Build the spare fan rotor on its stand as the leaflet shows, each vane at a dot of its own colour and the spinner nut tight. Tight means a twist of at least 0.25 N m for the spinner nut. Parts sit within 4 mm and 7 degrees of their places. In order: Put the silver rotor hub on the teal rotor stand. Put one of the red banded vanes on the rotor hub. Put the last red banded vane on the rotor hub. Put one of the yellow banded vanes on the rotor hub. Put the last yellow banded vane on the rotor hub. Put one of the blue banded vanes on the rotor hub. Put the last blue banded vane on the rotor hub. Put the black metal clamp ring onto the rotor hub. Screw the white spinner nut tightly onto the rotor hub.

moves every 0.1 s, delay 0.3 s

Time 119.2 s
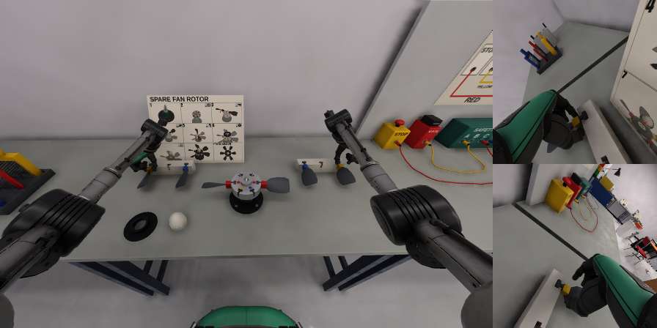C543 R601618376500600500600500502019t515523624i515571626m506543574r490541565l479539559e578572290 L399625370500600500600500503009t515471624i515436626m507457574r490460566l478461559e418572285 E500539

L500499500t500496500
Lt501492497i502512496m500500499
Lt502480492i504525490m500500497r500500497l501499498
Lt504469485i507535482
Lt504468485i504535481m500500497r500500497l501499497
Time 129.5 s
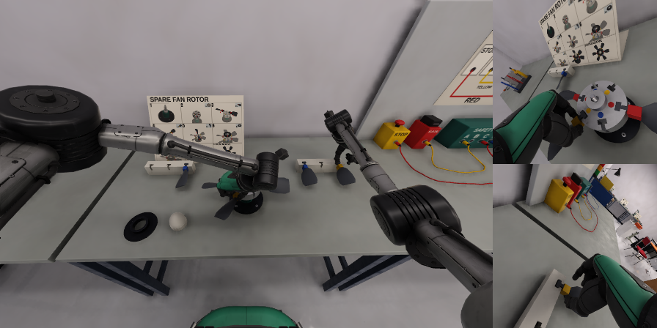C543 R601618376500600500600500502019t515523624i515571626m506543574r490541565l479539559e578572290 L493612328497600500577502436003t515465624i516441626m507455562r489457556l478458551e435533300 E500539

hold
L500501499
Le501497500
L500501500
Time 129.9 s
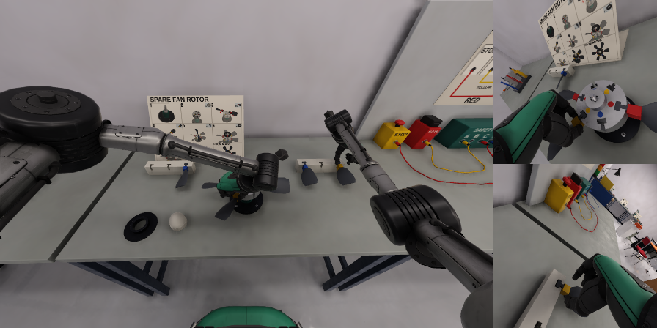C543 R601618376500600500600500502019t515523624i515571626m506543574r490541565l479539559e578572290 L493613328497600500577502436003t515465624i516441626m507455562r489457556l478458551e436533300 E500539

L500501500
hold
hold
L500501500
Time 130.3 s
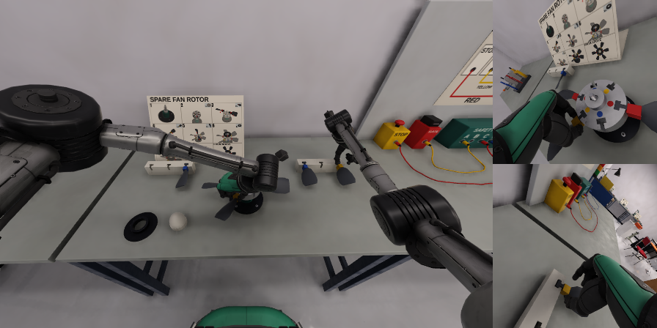C543 R601618376500600500600500502019t515523624i515571626m506543574r490541565l479539559e578572290 L493613328497600500577502436003t516465624i516441626m507455562r489457556l478458551e436533300 E500539

hold
hold
L500500500
hold
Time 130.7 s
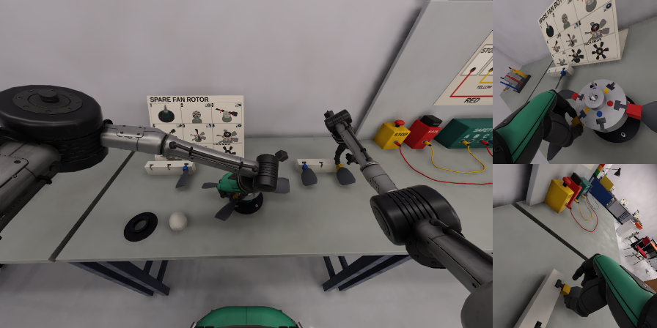C543 R601618376500600500600500502019t515523624i515571626m506543574r490541565l479539559e578572290 L493614328497600500577502436003t515465624i516441626m507455562r489457556l478458551e436533300 E500539

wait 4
L500500499t502482494i504521492
Lt500498500i500502500
Lt500501500i499499500
Lt499501499i498499499
Lt499502499i499499499
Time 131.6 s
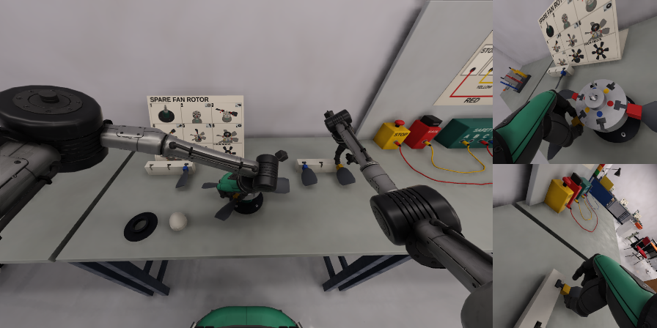C543 R601618376500600500600500502019t515523624i515571626m506543574r490541565l479539559e578572290 L493613328497600500577502436003t516465624i517440626m507455562r489457556l478458551e436533300 E500539

Lt499502500i499498500
Lt499508500i498493499m500500502r500501502l500501501
Lt499509501i499492500m500501507r500502506l501502505
Lm500501505r500501504l500501503
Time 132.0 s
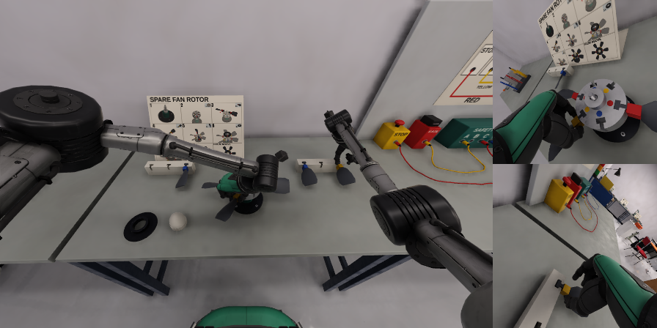C543 R601618376500600500600500502019t515523624i515571626m506543574r490541565l479539559e577572290 L493614328497600500577502436007t516468623i516437626m507455562r489457556l478458551e436533300 E500539

Lm499501507r501503504l501502505
Lt500501500m499500505r501502504l501501504
Lm500500505
Lr500500502
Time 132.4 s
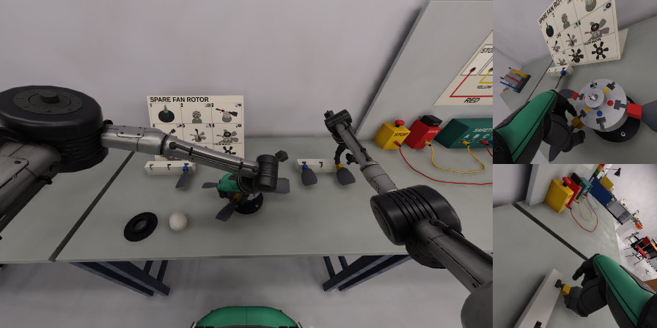C543 R601618376500600500600500502019t515523624i515571626m506543574r490541565l479539559e578572290 L493614328497600500577502436019t515477624i515430626m507456568r490458560l478460554e436533300 E500539

Lm500500502r500500502l500500502
hold
Ll500500501
Lr499499501
L500496500
L500489500
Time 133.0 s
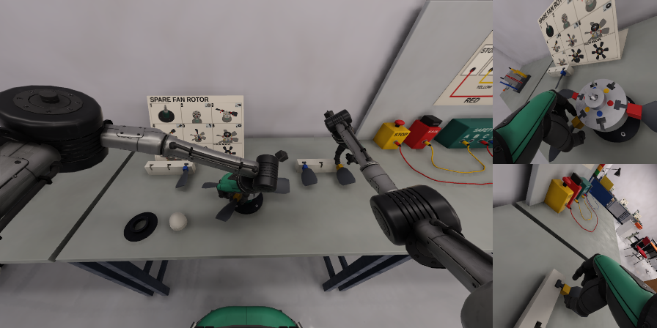C543 R601618376500600500600500502019t515523624i515571626m506543574r490541565l479539559e578572290 L493614328497600500577502436019t515477624i515429626m506456574r491461565l479461559e436533300 E500539

L498482501
L493478504
L488479509500497500500
L482484514500493500500
L477491518500490500500
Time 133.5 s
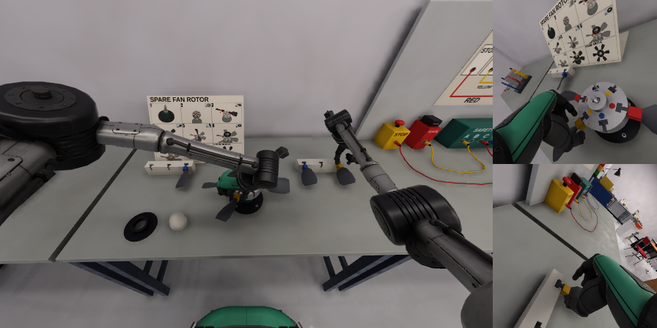C543 R601618376500600500600500502019t515523624i515571626m506543574r490541565l479539559e578572290 L493611328497600500577502436019t515477624i515429626m506456574r490460566l479461560e435532299 E500539

L473497521500489500500
L470501523500488500500e488500497
L469502524500488500500e489500497
L470501524500489499500e489502497
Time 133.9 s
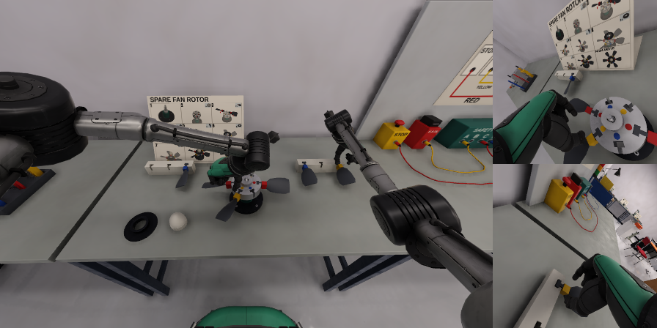C543 R601618376500600500600500502019t515523624i515571626m506543574r490541565l479539559e578572290 L486603334498600500582502442019t515477624i515429626m506456574r490460566l479461560e430529298 E500539

L470501523500489499500e490502497
L469502523501488500500
L470502523501488500500
L470502524500489500500
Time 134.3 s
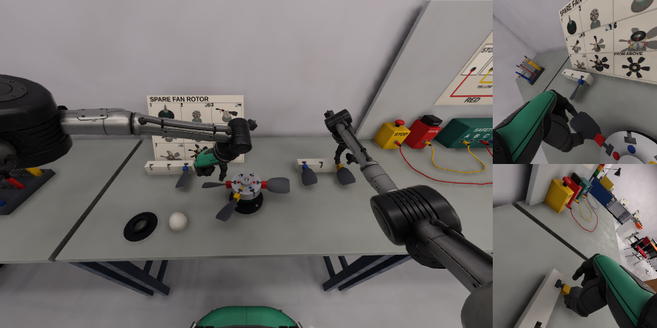C543 R601618376500600500600500502019t515523624i515571626m506543574r490541565l479539559e578572290 L474603343498600499590501457019t515477624i515429626m506456574r490460566l479461560e425529297 E500539

L470501524500489500500
L470502524501489500500
L470504523501489500500
L471507522501489500500e504507502
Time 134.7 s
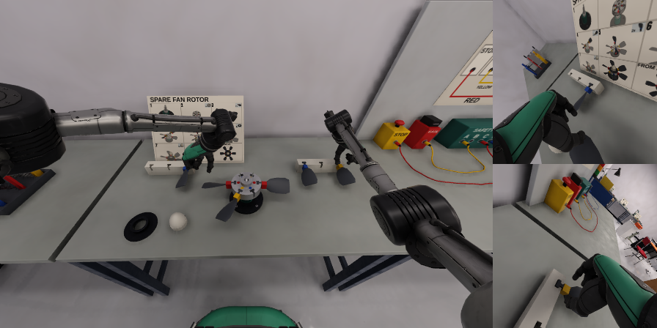C543 R601618376500600500600500502019t515523624i515571626m506543574r490541565l479539559e578572290 L461604353499600499596501472019t515477624i515429626m506456574r490460566l479461560e422531296 E500539

L473512520500490500500e508508503
L476517518500491500500e510512504
L478522517501492500500e512515504
L482524514501493500500
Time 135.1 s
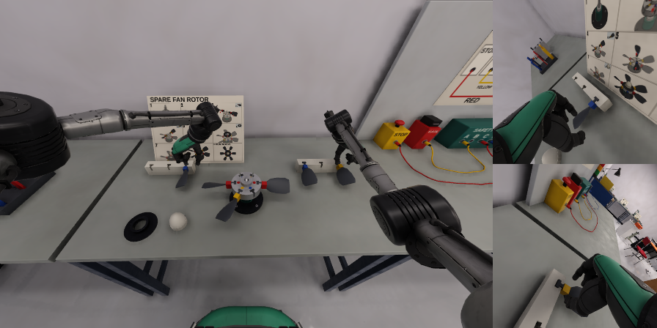C543 R601618376500600500600500502019t515523624i515571626m506543574r490541565l479539559e578572290 L448606363500600499599500488019t515477624i515429626m506456574r490460566l479461560e422534296 E500539

L486519511501495500500
L491514506501497500500
L496506503
hold
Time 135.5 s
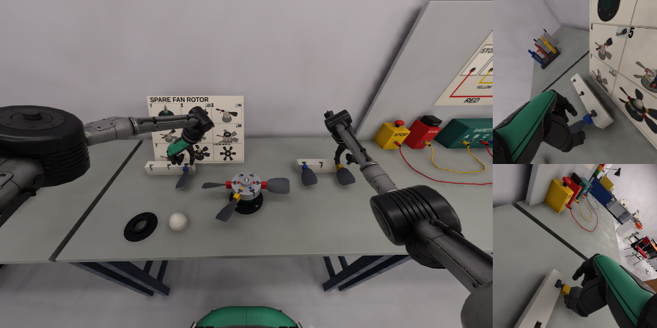C543 R601618376500600500600500502019t515523624i515571626m506543574r490541565l479539559e578572290 L439615370500600499600500500019t515477624i515429626m506456574r490460566l479461560e427540298 E500539

hold
hold
hold
R500501500
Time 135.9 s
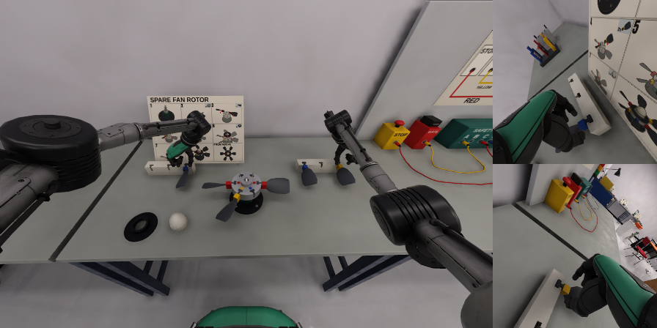C543 R601618376500600500600500502019t515523624i515571626m506543574r490541565l479539559e577572290 L437619372500600499600500503019t515477624i515429626m506456574r490460566l479461560e429543298 E500539

R500502500
R500504500
R500505499
R499506499
R499506500
R500506500
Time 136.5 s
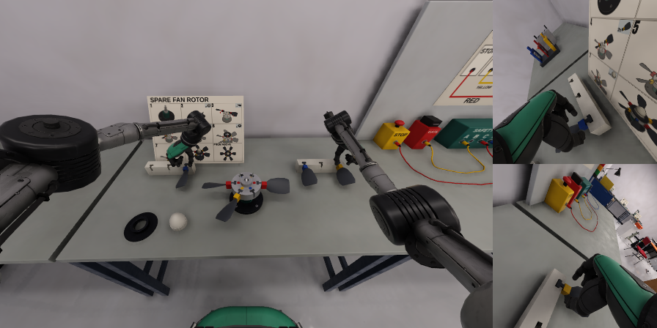C543 R601619376500600500600500502019t515523624i515571626m506543574r490541565l479539559e577572290 L437619372500600499600500503019t515477624i515429626m506456574r490460566l479461560e429543298 E500539

R500505500
R500505500
R500505500
R500505500
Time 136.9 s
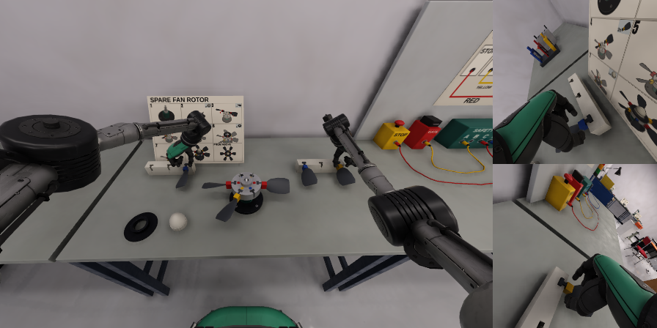C543 R601622376500600500600500502019t515523624i515571626m506543574r490541565l479539559e577572290 L437619372500600499600500503019t515477624i515429626m506456574r490460566l479461560e429543298 E500539

R500504500
hold
hold
hold
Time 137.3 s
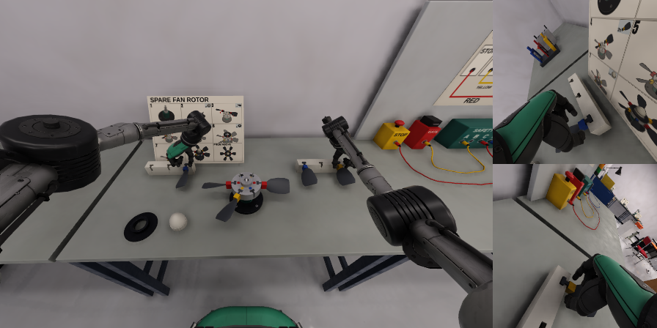C543 R601624376500600500600500502019t515523624i515571626m506543574r490541565l479539559e576572290 L437619372500600499600500503019t515477624i515429626m506456574r490460566l479461560e429543298 E500539

hold
Rt500503500i500495500
Rt500505500i500494500
Ri500494500
Rt500504500i500493500
Rt500504500i500493500
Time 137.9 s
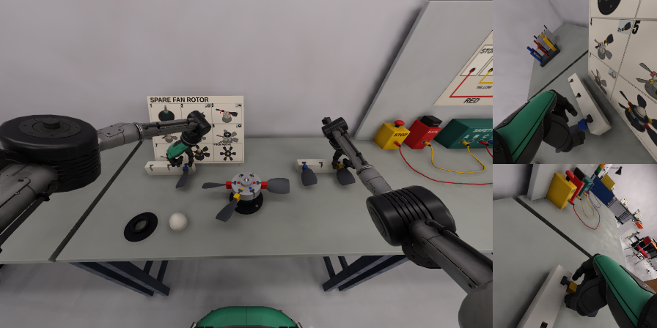C543 R601624376500600500600500502018t515524624i515570626m506543574r490541565l479539559e576572290 L437619372500600499600500503019t515477624i515429626m506456574r490460566l479461560e429543298 E500539

Rt500504500i501493500
Rt500504500i501493500
Rt500504500i500498499
Rt501507498i502490497
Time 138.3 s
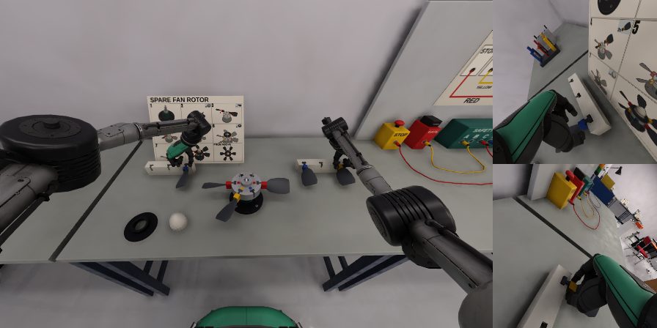C543 R601624376500600500600500502009t515529624i515561626m506544574r490541565l479539559e576572290 L437619372500600499600500503019t515477624i515429626m506456574r490460566l479461560e429543298 E500539

R499500500t502520492i504478490m500500497r500500498l500501498
Rt504531486i507467483r500500497l500500497
Rt504533485i507466481m500500497
Ri507465481m500500497r500500497l501500497
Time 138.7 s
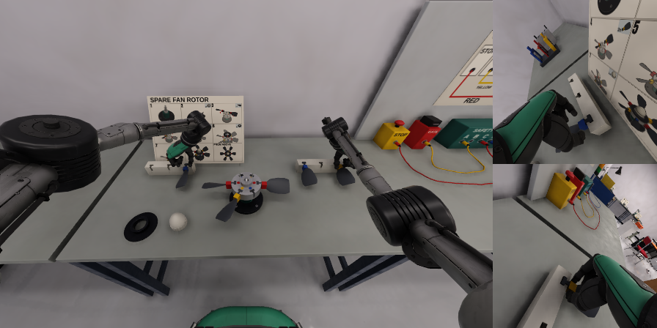C543 R601624376500600500600500502005t515532624i516558626m506544574r490541565l479539559e576572290 L437619372500600499600500503019t515477624i515429626m506456574r490460566l479461560e429543298 E500539

Ri507466481m500500497r500500497
Rm500500497l501501498
Rm500500497r500501497l500500498
hold
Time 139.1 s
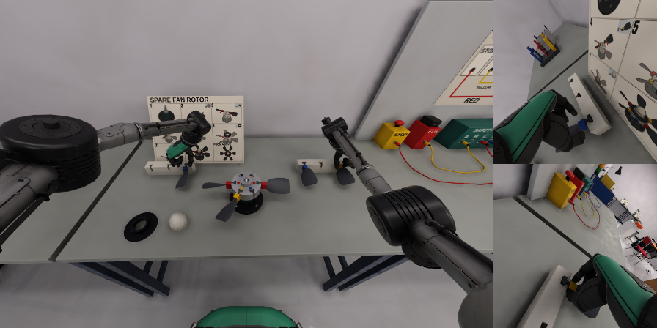C543 R601625376500600500600500502003t515533624i516557626m506544570r490541562l479539556e576572290 L437619372500600499600500503019t515477624i515429626m506456574r490460566l479461560e429543298 E500539

Rm500500497r500501497l500500498
R500498500
R500496500m500500497r500501498l500501499
R499494500
R499493500
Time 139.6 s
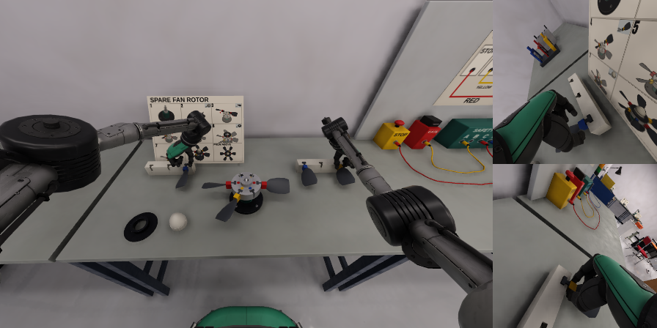C543 R601625376500600500600500502003t515533624i516557626m506544567r490541558l479539553e576572290 L437619372500600499600500503019t515477624i515429626m506456574r490460566l479461560e429543298 E500539

R499493500m500501499r499501499l500501499
R499493500
R500493500
R500493500
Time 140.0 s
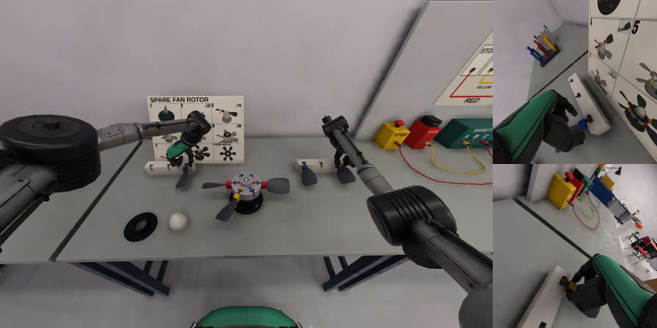C543 R601623376500600500600500502003t515533624i516557626m506544563r490542557l478540552e576572290 L437619372500600499600500503019t515477624i515429626m506456574r490460566l479461560e429543298 E500539

R499493499
R499493500
R500494500
R501495500
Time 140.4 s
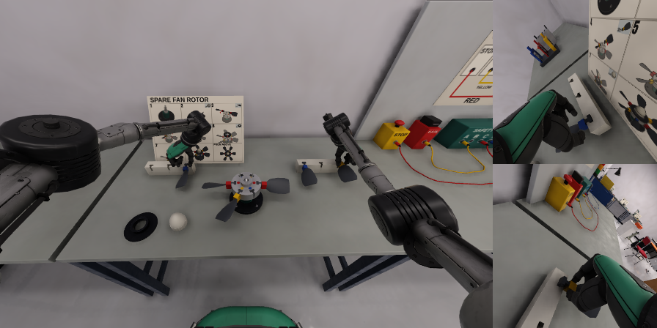C543 R601620376500600500600500502003t515533624i516557626m507545563r489543556l478541551e577572290 L437619372500600499600500503019t515477624i515429626m506456574r490460566l479461560e429543298 E500539

R500496499
hold
hold
hold
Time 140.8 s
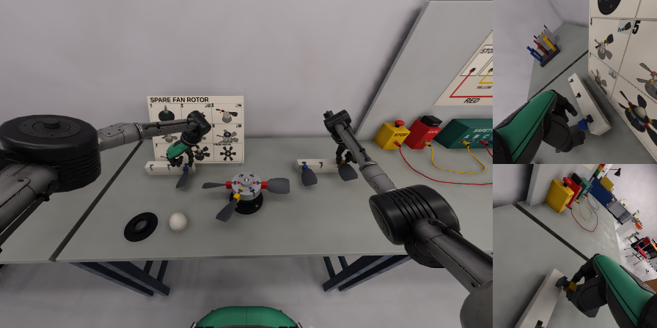C543 R601618376500600500600500502003t515533624i516557626m507545563r489543556l478541551e577572290 L437619372500600499600500503019t515477624i515429626m506456574r490460566l479461560e429543298 E500539

R496498499500496500500
R490495498500491500500
R484492496500486500500
R480491495500483500500
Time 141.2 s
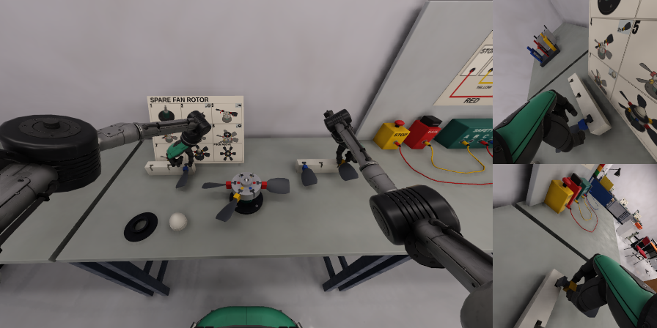C543 R601617376500600500600500502003t515533624i516557626m507545563r489543556l478541551e577572290 L437619372500600499600500503019t515477624i515429626m506456574r490460566l479461560e429543298 E500539

R477490494500482500500
R476489495500481500500
R476490495500481500500
R476490494500481500500
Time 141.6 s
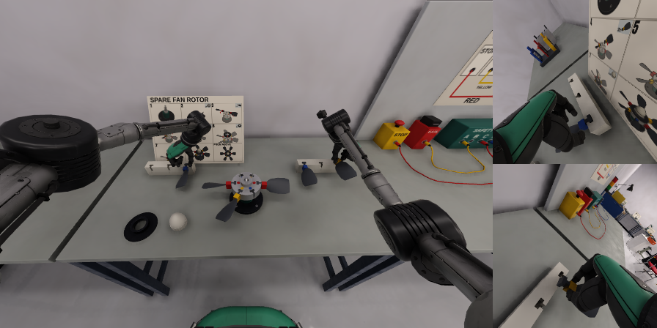C543 R594614375501600500597499523003t515533624i516557626m507545563r489543556l478541551e580577286 L437619372500600499600500503019t515477624i515429626m506456574r490460566l479461560e429543298 E500539

R477490494500481500500
R477489494500481500500
R477490495500481500500e509503493
R477490495499481500500
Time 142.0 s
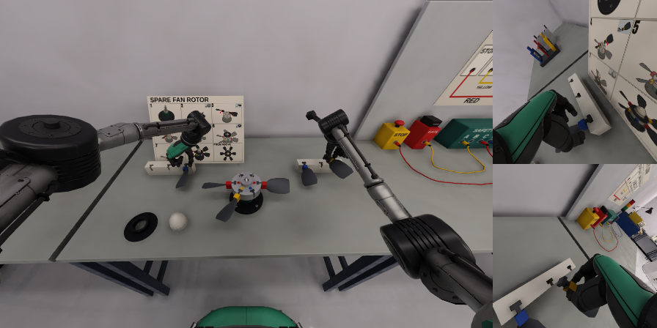C543 R584610372501600501588499548003t515533624i516557626m507545563r489543556l478541551e583582280 L437619372500600499600500503019t515477624i515429626m506456574r490460566l479461560e429543298 E500539

R477490495499481500500
R477490495500481500500 L500500500
R476492494500481500500
R476493494500481500500
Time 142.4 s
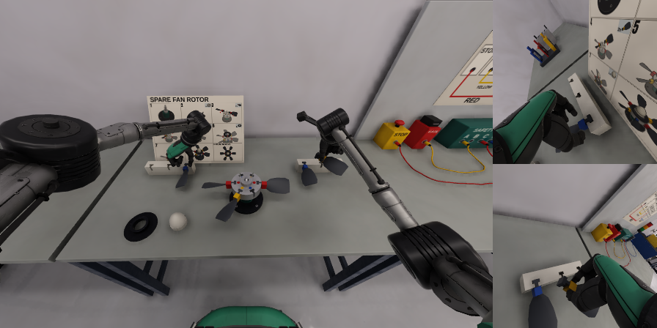C543 R576606370502600501573498568003t515533624i516557626m507545563r489543556l478541551e587584277 L437618372500600499600500503019t515477624i515429626m506456574r490460566l479461560e429542298 E500539

R477494495500481500500
R477495495500482500500
R476497495500481500500
R476498495500481500500
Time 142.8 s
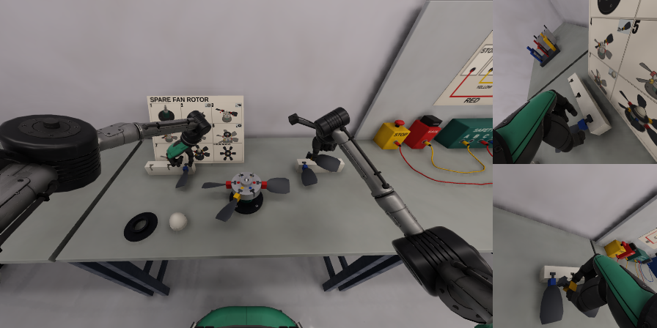C543 R565603368502600501549498587003t515533624i516557626m507545563r489543556l478541551e588585275 L437619372500600499600500503019t515477624i515429626m506456574r490460566l479461560e429543298 E500539

R477498495500481500500
R477499495500481500500
R477499495500481500500
R476500495500481500500
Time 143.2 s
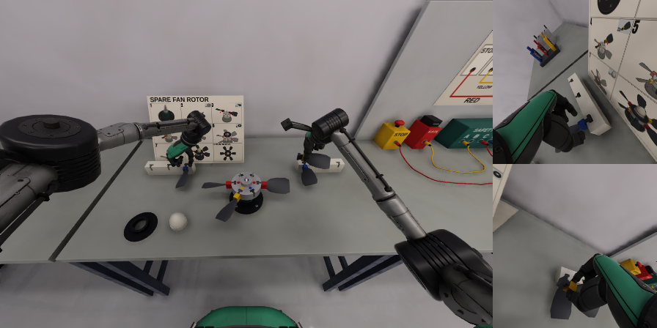C543 R556602366502600502524498597003t515533624i516557626m507545563r489543556l478541551e589585274 L437619372500600499600500503019t515477624i515429626m506456574r490460566l479461560e429543298 E500539

R476499494500482500500
R476499494500481500500
R477499494500481500500
R477499495500481500500
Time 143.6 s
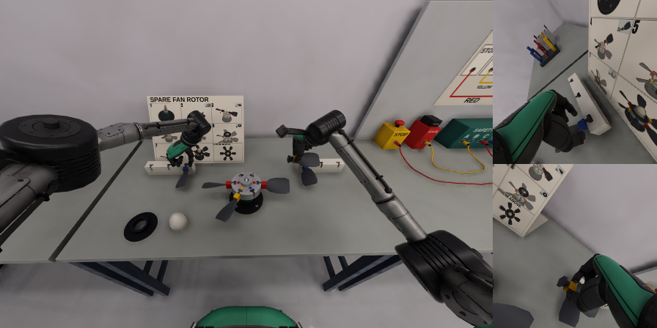C543 R546602364503600502497498600003t515533624i516557626m507545563r489543556l478541551e589586273 L437619372500600499600500503019t515477624i515429626m506456574r490460566l479461560e429543298 E500539

R477499495500481500500
R477499495500481500500
R477499495500481500500
R477499494500482500500
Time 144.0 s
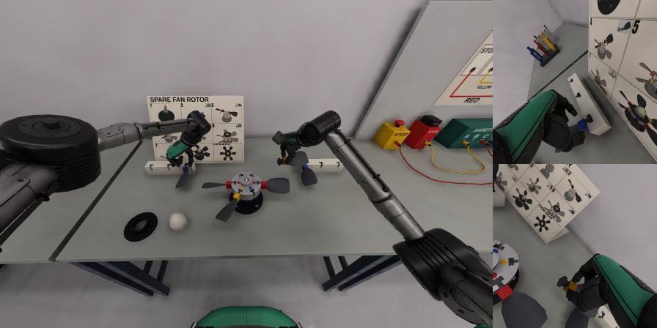C543 R536601362502600503470498595003t515533624i516557626m507545563r489543556l478541551e589585274 L437619372500600499600500503019t515477624i515429626m506456574r490460566l479461560e429543298 E500539

R477501494500482500500
R476502494500481500500
R476501495500481500500
R477502495500481500500
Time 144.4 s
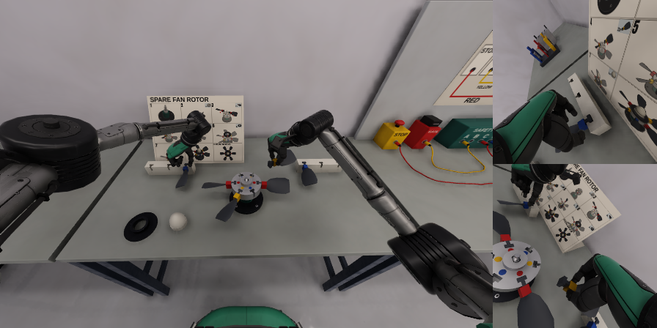C543 R527601359502600503446499584003t515533624i516557626m507545563r489543556l478541551e587585276 L437619372500600499600500503019t515477624i515429626m506456574r490460566l479461560e429543298 E500539

R477503495500481500500
R478504496500482500500
R481504496500485500500
R486504497500489500500
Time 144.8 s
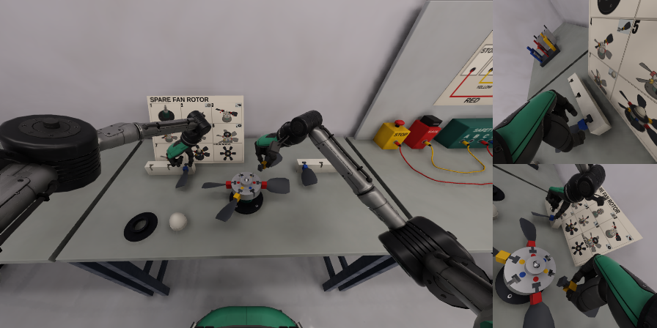C543 R517602357502600504425499566003t515533624i516557626m507545563r489543556l478541551e583584279 L437619372500600499600500503019t515477624i515429626m506456574r490460566l479461560e429543298 E500539

R492501498500494500500
hold
hold
R501500499
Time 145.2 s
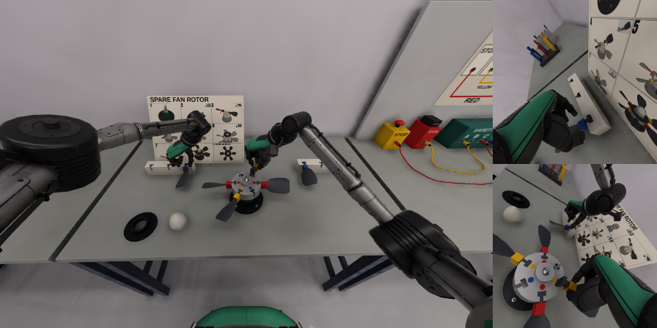C543 R510604356501600504413499550003t515533624i516557626m507545563r489543556l478541551e579583282 L437619372500600499600500503019t515477624i515429626m506456574r490460566l479461560e429543298 E500539

hold
Rt505532485
hold
hold
R500501500
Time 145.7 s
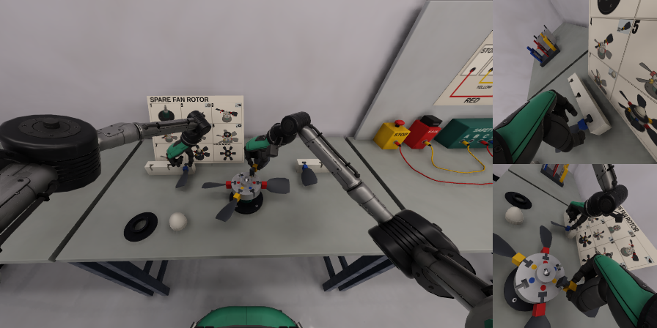C543 R509604356501600504413499549003t515533624i516557626m507545563r489543556l478541551e579583282 L437619372500600499600500503019t515477624i515429626m506456574r490460566l479461560e429543298 E500539

R500502501
R500503501
R500503501500501501500
R500503501
